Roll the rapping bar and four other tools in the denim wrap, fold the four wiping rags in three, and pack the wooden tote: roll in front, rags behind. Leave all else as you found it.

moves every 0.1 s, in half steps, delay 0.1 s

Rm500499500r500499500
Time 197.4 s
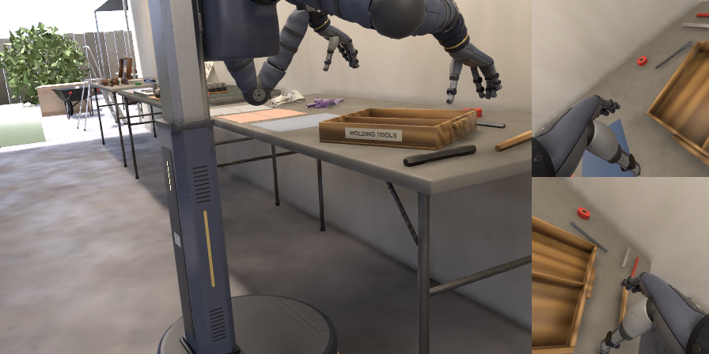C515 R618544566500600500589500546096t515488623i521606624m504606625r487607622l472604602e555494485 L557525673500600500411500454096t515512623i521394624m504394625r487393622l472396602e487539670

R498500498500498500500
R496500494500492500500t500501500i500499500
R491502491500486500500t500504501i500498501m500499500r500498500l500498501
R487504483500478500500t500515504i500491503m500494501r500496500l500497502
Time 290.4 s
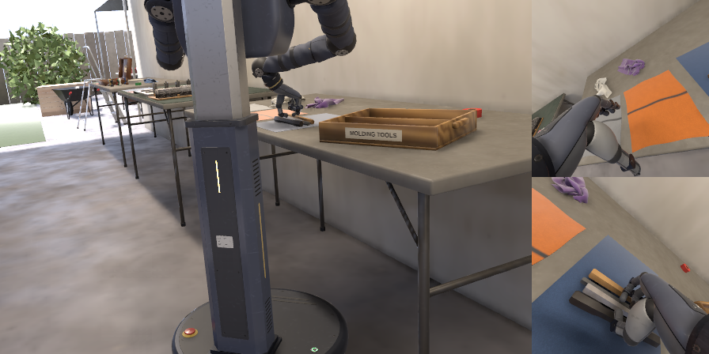C515 R515570721500600501592500538007t518531607i518562608m506545563r490543556l478542551e557505666 L451520787500600500423500436096t515512623i521394624m504394625r487393622l472396602e415507705

Rt499499500m500499506r500500504l501498505
Rm500500506r500499503l501496505
Rm500500506r500498506l501498505
Rm500500505l500500503
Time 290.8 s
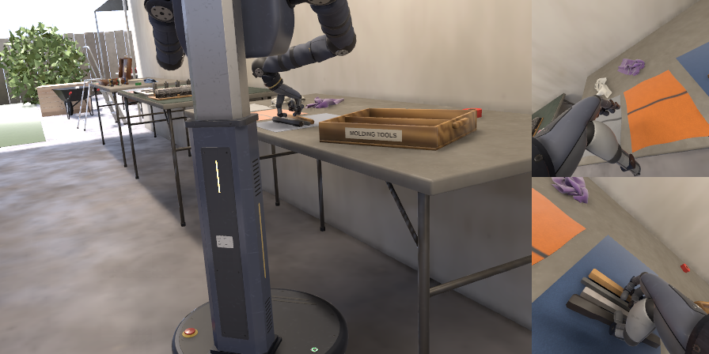C515 R515570721500600501592500538012t518528606i517566608m506544568r490543560l479540555e557505666 L451520787500600500423500436096t515512623i521394624m504394625r487393622l472396602e415507705

Rm500500504r500500503l500500503
Rr500500502
hold
hold
R500492500r500499501
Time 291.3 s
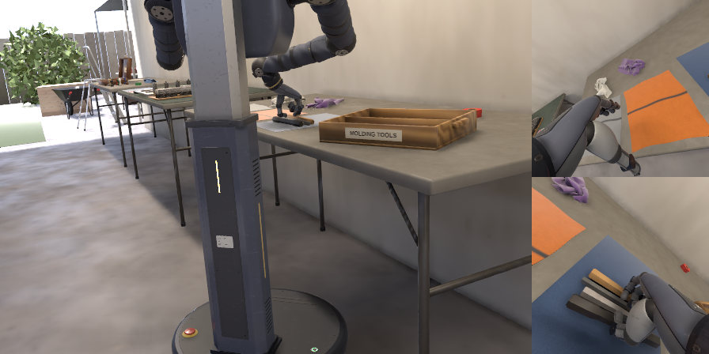C515 R515570721500600501592500538012t517528606i517566608m506544574r490541565l478539559e557505666 L451520787500600500423500436096t515512623i521394624m504394625r487393622l472396602e415507705

R502482500t500499500i500501500
R510470497
R522460494t500498500i500502500
R542452493500502500500
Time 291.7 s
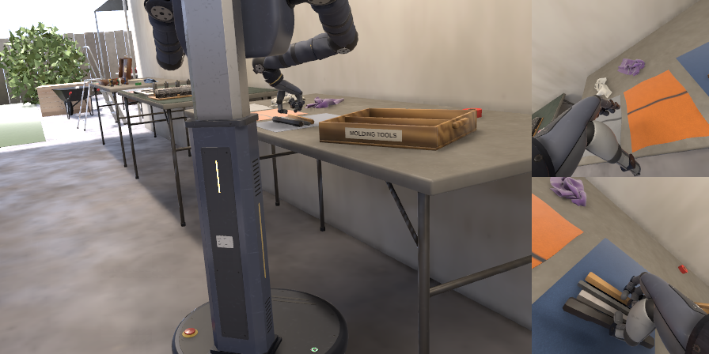C515 R517566721500600502592500538013t517527606i517567608m506544574r490540566l478539559e559503666 L451520787500600500423500436096t515512623i521394624m504394625r487393622l472396602e415507705

R564448491498504500500t500498500i500502500
R577450486498506500500e569468483
R581454482498506498500t500498500e571468477
R583464478498508498500e566472473
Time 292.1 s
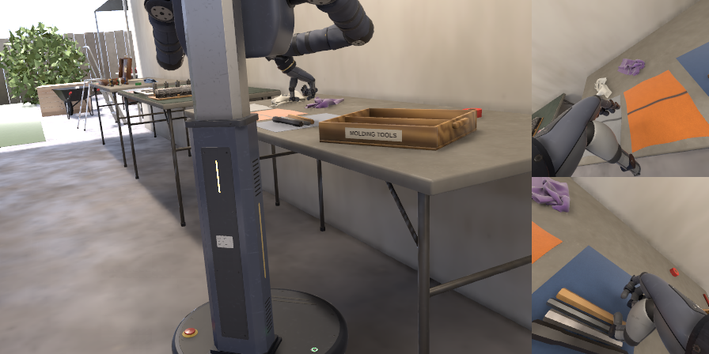C515 R530555718500600501594500535016t517525606i517569608m506544574r490540566l478539559e570498664 L451520787500600500423500436096t515512623i521394624m504394625r487393622l472396602e415507705

R582472474498510500500e566460473
R586484470498514500500e566464467
R590494467500516500500t499500500i499501499e561480457
R590498463500518500500e558492450
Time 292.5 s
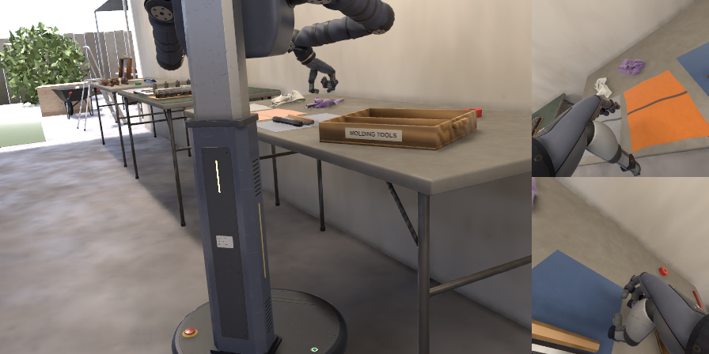C515 R548550713500600500596500527017t518524606i517569608m506544574r490540566l478539559e585491658 L451520787500600500423500436096t515512623i521394624m504394625r487393622l472396602e415507705

R587496462500518500500i500501500e554490448
R585498460498518500500
R585500462498518500500
R587500462500516500500
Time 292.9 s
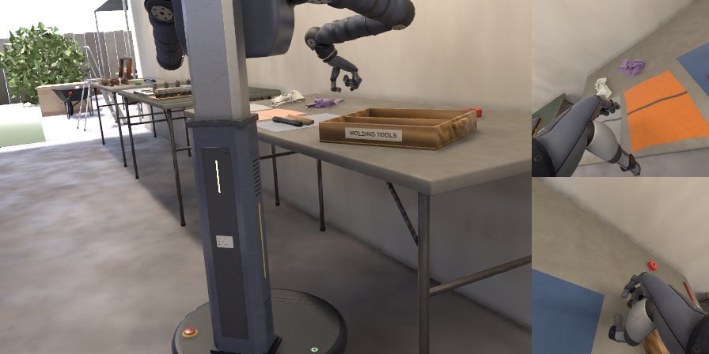C515 R567550704500600500599500514018t517524606i517570608m506544574r490540566l478539559e597489646 L451520787500600500423500436096t515512623i521394624m504394625r487393622l472396602e415507705

R587498462500516498500e542484443
R588498464500518498500e538484443
R590496465500518500500t500499500e534484443
R590496463500518500500e530484444
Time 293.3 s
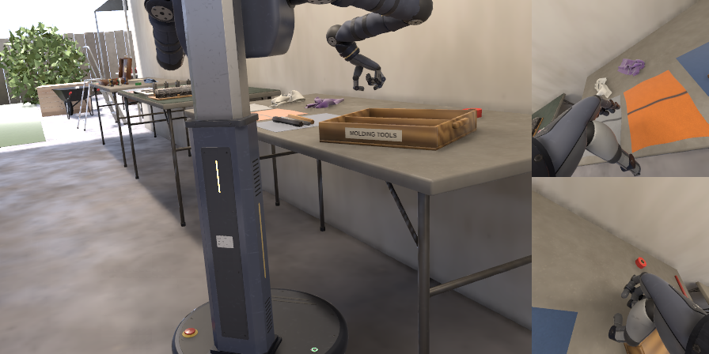C515 R586550697500600500600500502018t517524606i517570608m506544574r490540566l478539559e606486634 L451520787500600500423500436096t515512623i521394624m504394625r487393622l472396602e415507705

R588496464500518500500e528484442
R583498460500518500500e524484444
R579498452500518500500
R574498444500518500500
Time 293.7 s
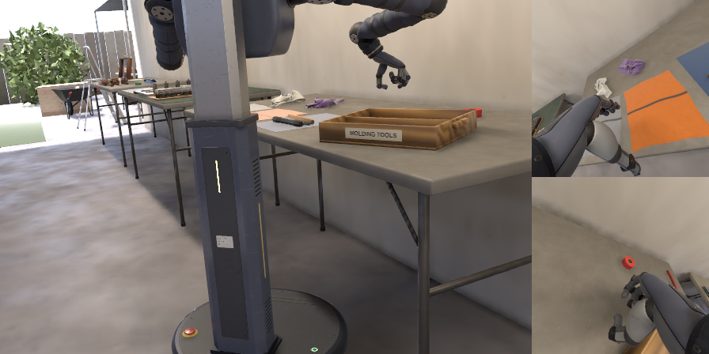C515 R604549688500600500599500488019t517523606i517570608m506544574r490540566l478539559e612483621 L451520787500600500423500436096t515512623i521394624m504394625r487393622l472396602e415507705

R572500437498520500500
R571502433500520498500
R569504431500522498500
R567506433500522500500
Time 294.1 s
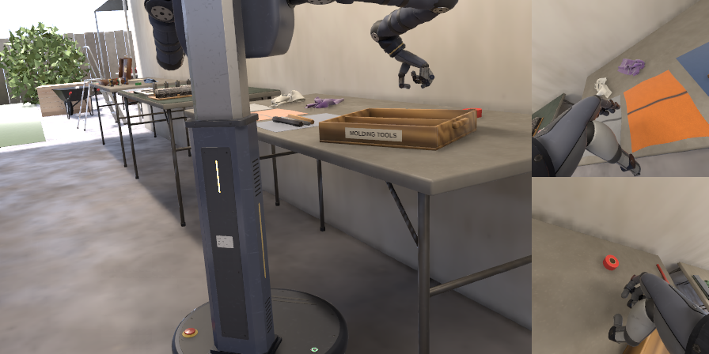C515 R620549675500600500597500474019t517523606i517570608m506544574r490540566l478539559e616480608 L451520787500600500423500436096t515512623i521394624m504394625r487393622l472396602e415507705

R565506433500520500500
R565506433500520500500
R565504431500520500500
R565504429500520500500
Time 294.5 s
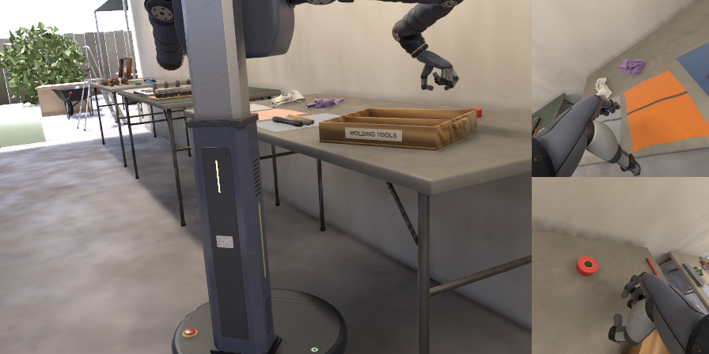C515 R634551660500600500591500459019t517523606i517570608m506544574r490540566l478539559e617478595 L451520787500600500423500436096t515512623i521394624m504394625r487393622l472396602e415507705

R565502431500522500500
R565504431500522500500
R563504431500520500500
R563504431500520498500
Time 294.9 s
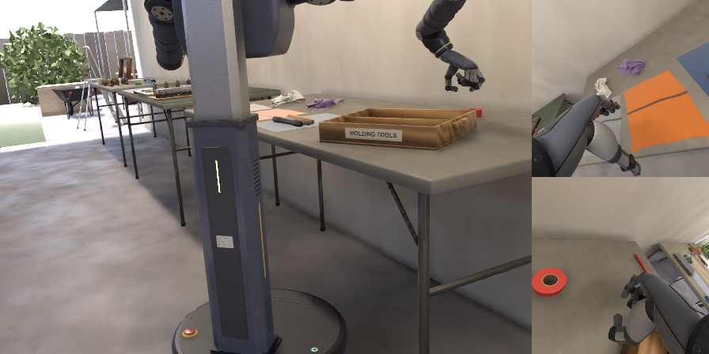C515 R648551646500600500584501446019t517523606i517570608m506544574r490540566l478539559e617474585 L451520787500600500423500436096t515512623i521394624m504394625r487393622l472396602e415507705

R563506429498520498500
R565506427498520500500
R565508427500520500500
R563512425502520498500
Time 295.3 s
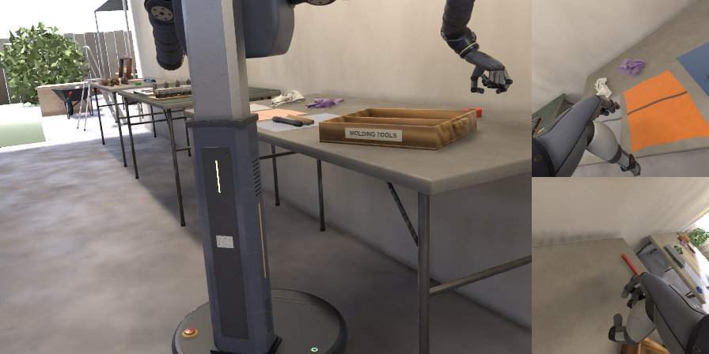C515 R662553630500600500575500434019t517523606i517570608m506544574r490540566l478539559e616472579 L451520787500600500423500436096t515512623i521394624m504394625r487393622l472396602e415507705

R560514421502520498500
R554516420502520498500
R550516420502518498500
R550516420500518496500
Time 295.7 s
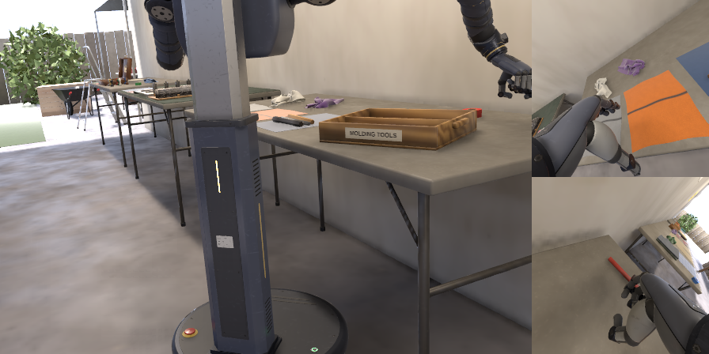C515 R674556614501600501565500424019t517523606i517570608m506544574r490540566l478539559e615470575 L451520787500600500423500436096t515512623i521394624m504394625r487393622l472396602e415507705

R550516420502518496500
R548518422502518498500
R547520424502518498500
R543522435502516496500
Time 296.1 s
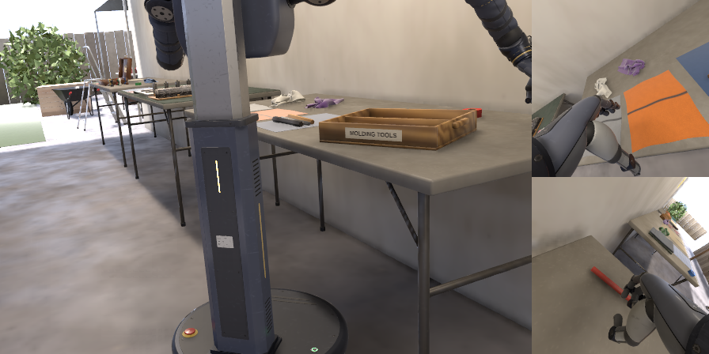C515 R685560597503600502554500416019t517523606i517570608m506544574r490540566l478539559e615471574 L451520787500600500423500436096t515512623i521394624m504394625r487393622l472396602e415507705

R538524443500512496500
R529528456500508498500e504518524
R520530470e506520528
R513524485500502500500
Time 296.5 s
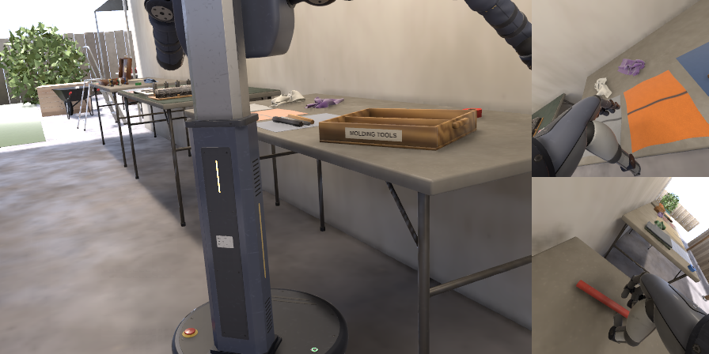C515 R693566586504600503547500412019t517523606i517570608m506544574r490540566l478539559e615474578 L451520787500600500423500436096t515512623i521394624m504394625r487393622l472396602e415507705

R505516490
R502508494
hold
hold
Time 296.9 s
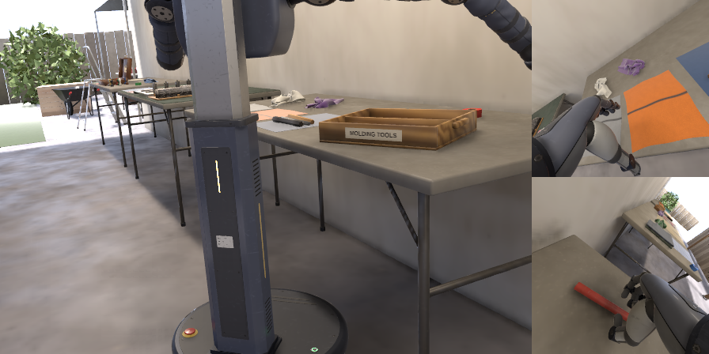C515 R694569584504600503546500411019t517523606i517570608m506544574r490540566l478539559e616477581 L451520787500600500423500436096t515512623i521394624m504394625r487393622l472396602e415507705

hold
R500506500
R500514500
R502524500
R502528500498500502500
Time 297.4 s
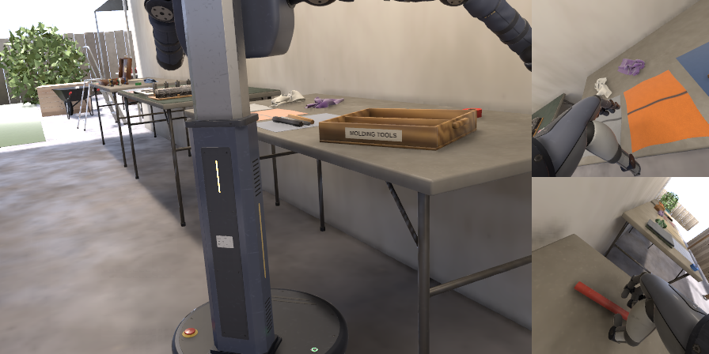C515 R694570584504600503546500411019t517523606i517570608m506544574r490540566l478539559e616478582 L451520787500600500423500436096t515512623i521394624m504394625r487393622l472396602e415507705

R502524500
R500518500
hold
R500502500
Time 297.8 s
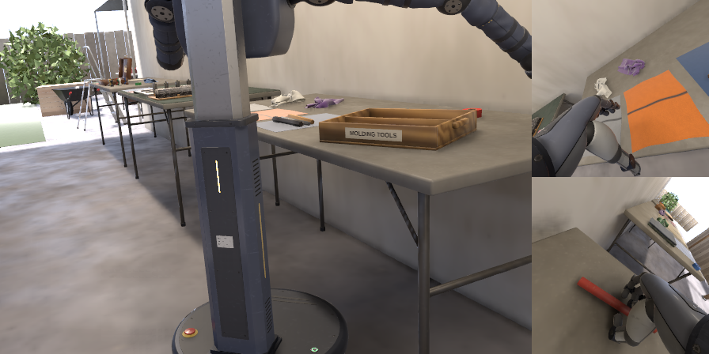C515 R694575584503600502546500411019t517523606i517570608m506544574r490540566l478539559e615483586 L451520787500600500423500436096t515512623i521394624m504394625r487393622l472396602e415507705

hold
hold
hold
hold
R498502500
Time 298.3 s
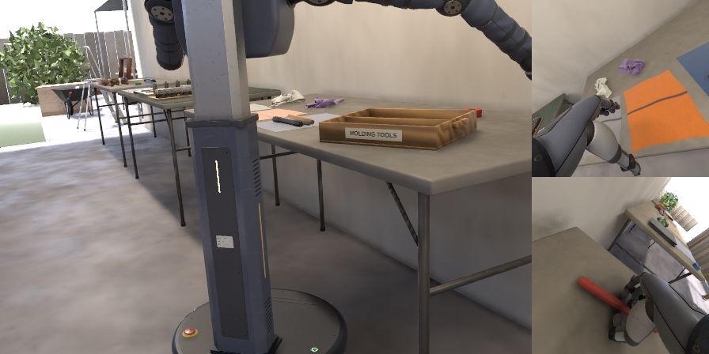C515 R694576584503600502546500411019t517523606i517570608m506544574r490540566l478539559e615484587 L451520787500600500423500436096t515512623i521394624m504394625r487393622l472396602e415507705

hold
R500504500
hold
R500502500
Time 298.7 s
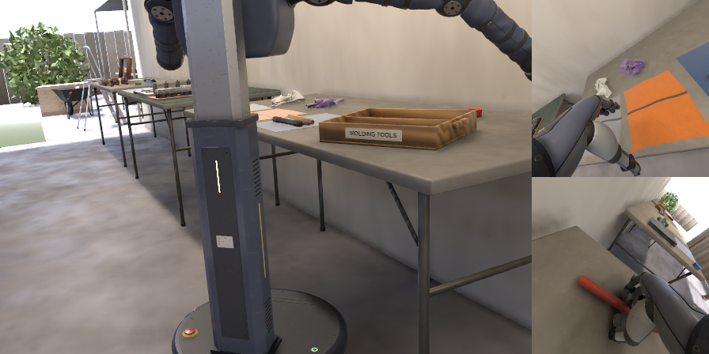C515 R694576584503600502546500411019t517523606i517570608m506544574r490540566l478539559e615484587 L451520787500600500423500436096t515512623i521394624m504394625r487393622l472396602e415507705

R500502500
R500504500
hold
Ri499501500
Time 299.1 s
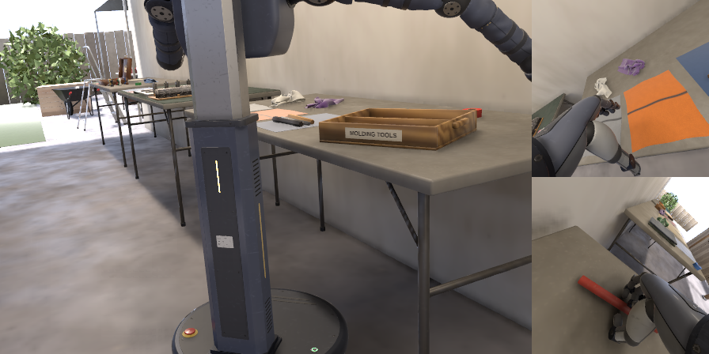C515 R694576584503600502546500411019t517523606i517570607m506544574r490540566l478539559e615485587 L451520787500600500423500436096t515512623i521394624m504394625r487393622l472396602e415507705

hold
Rm500499501
Rt500504500i500497501
Ri501496501m500500501
Rt501504500i501496500
Rt501503500i501495500
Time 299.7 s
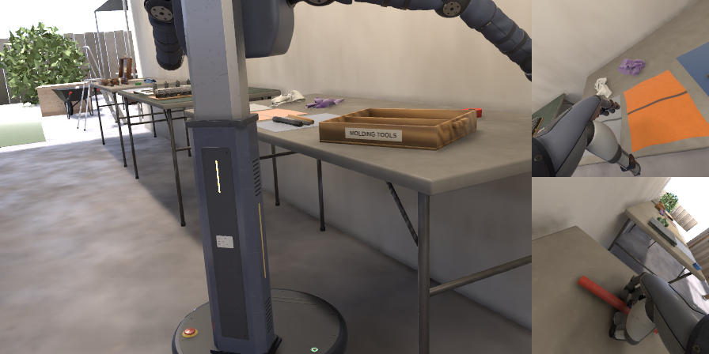C515 R694576584503600502546500411014t517526606i517567608m506543574r490540566l478539559e615485587 L451520787500600500423500436096t515512623i521394624m504394625r487393622l472396602e415507705

R500502500i500495500
Rt500502500
Rt500502500i500496500
Rt500503500i501495500
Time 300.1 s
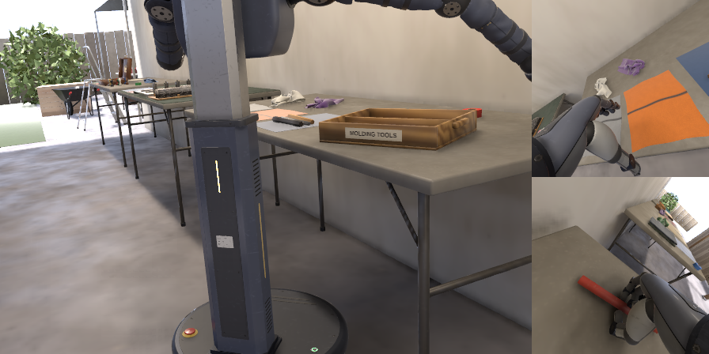C515 R694576584503600502546500411008t517529606i518562607m506544574r490540566l478539559e615485587 L451520787500600500423500436096t515512623i521394624m504394625r487393622l472396602e415507705

Rt500504500i500498500
Rt500501499i500499499
Rt500503498i500497498m500500498r500501498l501501498
R500504500t501505497i501495497m500500497r500500497
Rm500500497r500500497l501500497
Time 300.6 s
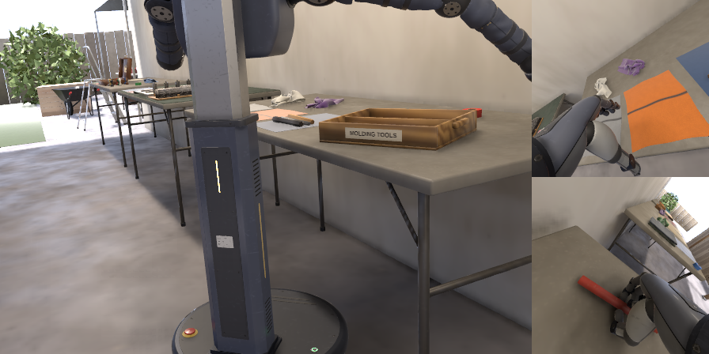C515 R694577584503600502546500411006t518531606i518561607m506544573r490540565l479539558e615485587 L451520787500600500423500436096t515512623i521394624m504394625r487393622l472396602e415507705

Rt500505498i501494498m500500497r500500497l501500498
Rm500500497r500500497l500500498
Rm500500497r500500497l500500498
Rm500500497r500500497l500500498
